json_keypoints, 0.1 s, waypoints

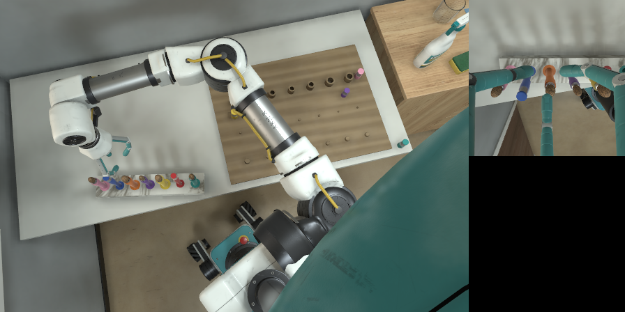R 511 118 218, 0 -1 -100, -92 -40 0, 40, tips 0 -27 199, 23 13 199, -23 13 199. Base. Camera 91 1 1212, 20 -16 -97, -62 -79 0
{"arm": {"points": [510.7, 119.0, 337.7, 538.5, 130.2, 217.7, 483.6, 106.3, 217.7], "thumb": [0.0, -26.6, 199.4], "index": [22.7, 13.2, 199.4], "middle": [-22.6, 13.2, 199.1]}, "base": [0.0, 0.0, 0.000]}

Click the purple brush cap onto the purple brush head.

{"arm": {"points": [517.9, 29.2, 335.3, 546.3, 42.0, 215.4, 489.8, 16.9, 215.3], "thumb": [0.0, -26.5, 199.3], "index": [23.7, 14.3, 199.3], "middle": [-23.7, 13.8, 199.1]}, "base": [0.0, 0.2, 0.001]}
